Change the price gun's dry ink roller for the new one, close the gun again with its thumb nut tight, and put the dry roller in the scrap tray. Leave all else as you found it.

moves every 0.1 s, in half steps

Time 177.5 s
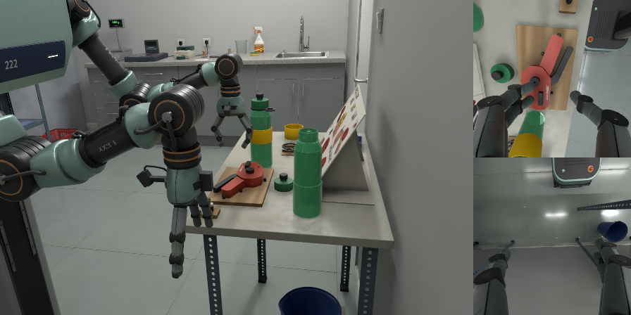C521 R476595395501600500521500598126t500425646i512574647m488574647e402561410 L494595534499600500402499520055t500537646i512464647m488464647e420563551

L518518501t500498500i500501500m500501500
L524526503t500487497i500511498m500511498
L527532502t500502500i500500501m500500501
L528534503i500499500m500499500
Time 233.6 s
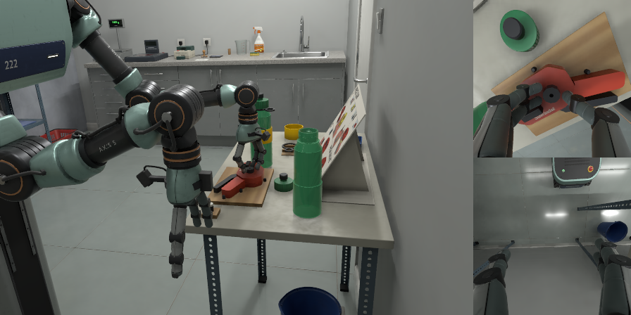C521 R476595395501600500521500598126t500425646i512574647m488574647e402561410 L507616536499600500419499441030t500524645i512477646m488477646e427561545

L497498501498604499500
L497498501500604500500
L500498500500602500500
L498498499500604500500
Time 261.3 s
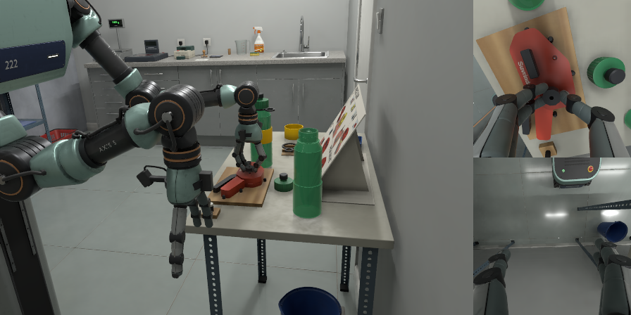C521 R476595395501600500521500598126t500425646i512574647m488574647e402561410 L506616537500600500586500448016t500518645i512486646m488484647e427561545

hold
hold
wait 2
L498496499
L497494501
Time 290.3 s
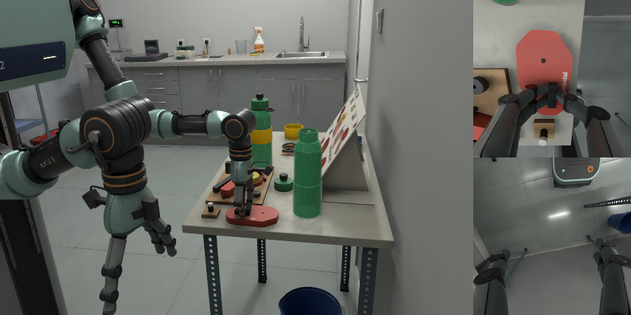C521 R458595374501600500538500592126t500425646i512574647m488574647e389561403 L500624481500600499473499404010t500515645i512488647m488487646e426565513

Lt500503500i500497500m500497500
Lt500503500i500496500m500496500
Lt500510500i500489500m500490500
Lt500508500i500491500
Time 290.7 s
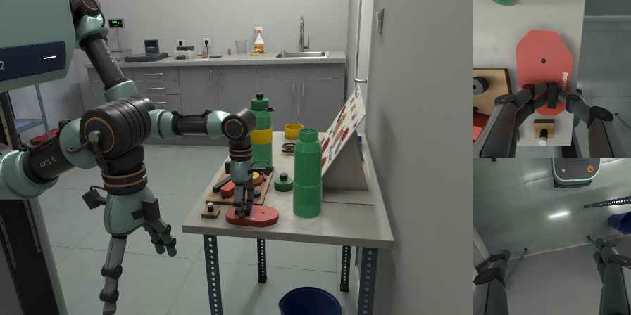C521 R458595374501600500538500592126t500425646i512574647m488574647e389561403 L500624481500600499473499404020t500520646i512483647m488482646e426565513

Lm500494500
hold
hold
hold
L497496501
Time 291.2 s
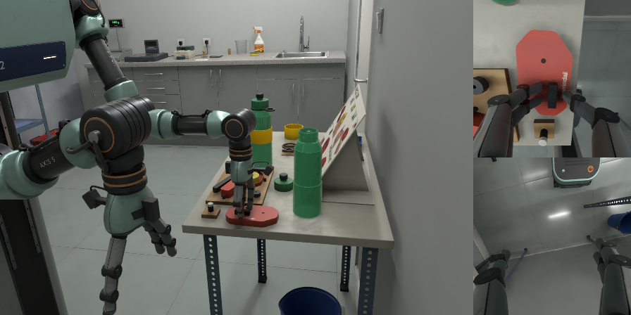C521 R458595374501600500538500592126t500425646i512574647m488574647e389561403 L500624481500600499473499404032t500525646i512476647m488477646e426565513

L497490501
L497482501
L497474501
L499470502
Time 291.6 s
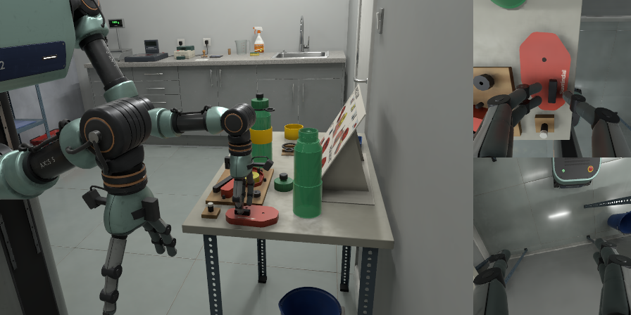C521 R458595374501600500538500592126t500425646i512574647m488574647e389561403 L500620481500600499473499404032t500525646i512476647m488477646e426565513

L499480502
hold
hold
L498492503t500502500i500497500m500497500
L499484506
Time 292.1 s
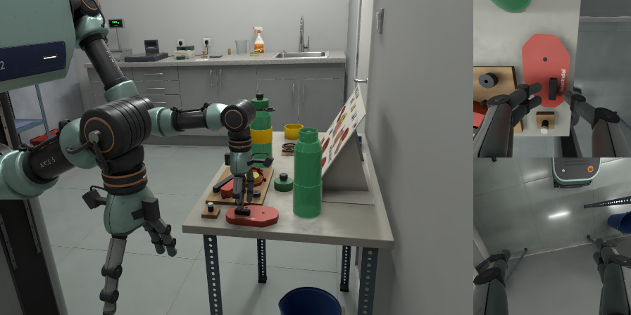C521 R458595374501600500538500592126t500425646i512574647m488574647e389561403 L500618482500600499473499404033t500526646i512476647m488476646e426565513

L498472511t500502500
L499460518
L501454531500512500500
L501452545500526500500
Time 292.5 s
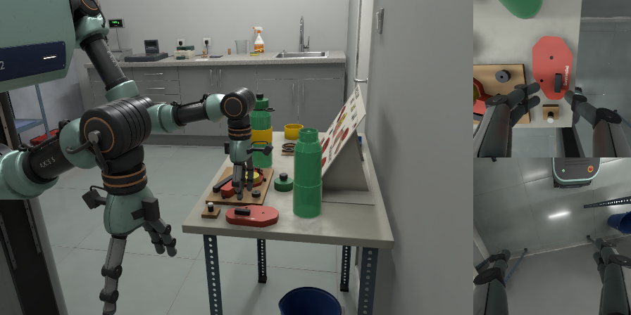C521 R458595374501600500538500592126t500425646i512574647m488574647e389561403 L500610486500600499469499405037t500527646i512473647m488474646e426565516

L501466561500532500500
L501484570500534500500
L503494574500536500500
L506496573500536500500
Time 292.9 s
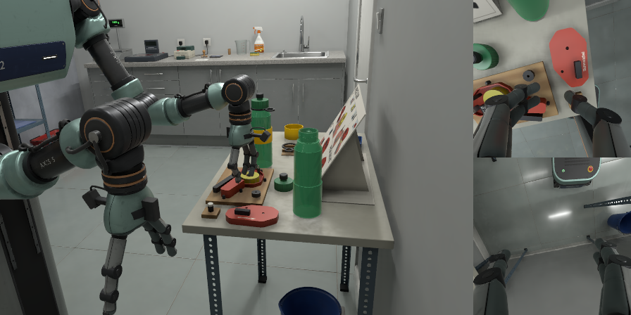C521 R458595374501600500538500592126t500425646i512574647m488574647e389561403 L501606500500600499446499416037t500527646i512473647m488474646e428566528

L503498574500536500500
L504496572500534500500
L505496575500536500500
L503496574500536500500
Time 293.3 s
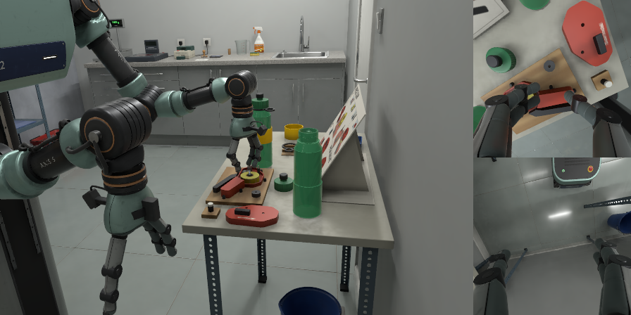C521 R458595374501600500538500592126t500425646i512574647m488574647e389561403 L503605516500600499425499434037t500527646i512473647m488474646e429564544

L503496574500536500500
L503496574500536500500
L503496574500536500500
L503498574500534500500
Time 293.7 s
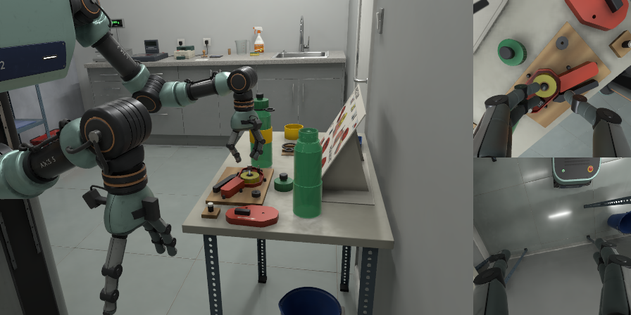C521 R458595374501600500538500592126t500425646i512574647m488574647e389561403 L504605532500600499410499457037t500527646i512473647m488474646e429559560

L503502569500532500500
L501506566501528498500
L502512557501516498500
L503516546500506500500
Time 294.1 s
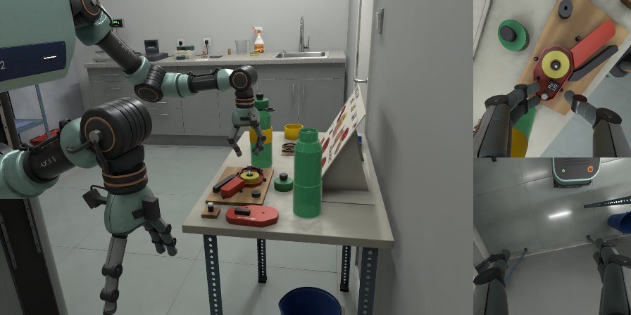C521 R458595375501600499538500592126t500425646i512574647m488574647e389561403 L505607546500600499403500476037t500527646i512473647m488474646e428553571

L503512530
L503504515
L499500506
hold
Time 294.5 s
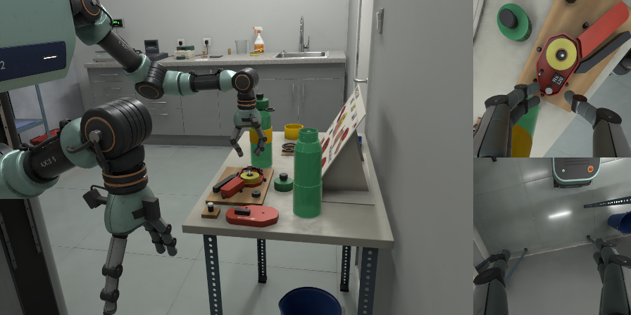C521 R458595375501600499538500592126t500425646i512574647m488574647e389561403 L506609551499600499403499476037t500527646i512473647m488474646e429551572

hold
hold
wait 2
L498498496
hold
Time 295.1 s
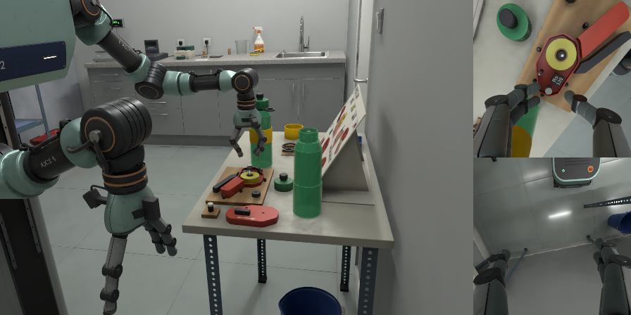C521 R458595375501600499538500592126t500425646i512574647m488574647e389561403 L506609551500600499403499476037t500527646i512473647m488474646e428551572

hold
hold
L498500503t500497499i500503499m500502500
L499504506t500489497i500509497m500508498
L498510508t500496499i500504499m500503499
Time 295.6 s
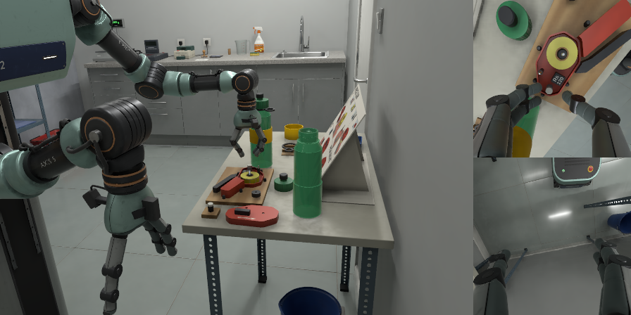C521 R458595375501600499538500592126t500425646i512574647m488574647e389561403 L507610552500600499403499476026t500522644i512478645m488478646e428551572

L498512511t500489497i500509498m500509498
L497514512t500504501i500498501m500498501
L497516512t500504502
L497518510
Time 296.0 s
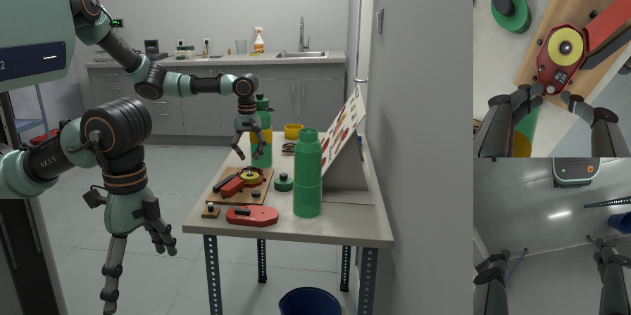C521 R458595375501600499538500592126t500425646i512574647m488574647e389561403 L507614554500600499403499476027t500523645i512478646m488478646e428552572

L497518505
L497514501500502500500
L497508501
hold
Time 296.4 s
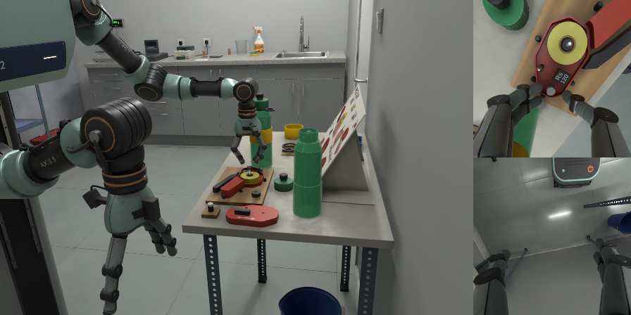C521 R458595375501600499538500592126t500425646i512574647m488574647e389561403 L507617555499600499403499477030t500524646i512477646m488477646e428552571

hold
L497498498
hold
Lt500498500i500502501m500503501
L497502501501508498500t500493498i500504499m500504499
L496506502501518498500t500498500i500502500m500503500
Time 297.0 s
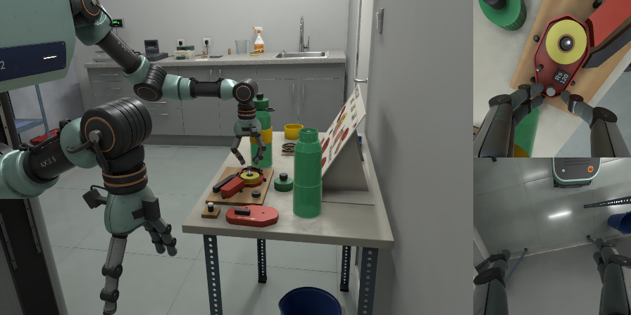C521 R458595375501600499538500592126t500425646i512574647m488574647e389561403 L506618555500600499402500481024t500520645i512480646m488479646e428553571

L496508502500520500500m500501500
L497508501500520500500
L497508498500516500500
L496508500500510500500
